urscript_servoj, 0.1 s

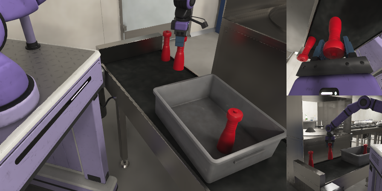R joints -64 68 -1 63 1 49 63, 579 639 202, 0 0 -100, 0 -100 0, 48. Camera 698 -404 654, -22 77 -60, 96 28 0
servoj([-1.1246, 1.1799, -0.0201, 1.0990, 0.0182, 0.8618, 1.1039])
rq_move(126)

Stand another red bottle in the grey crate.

servoj([-1.1182, 1.1319, -0.0204, 1.1345, 0.0177, 0.8729, 1.0971])
rq_move(152)
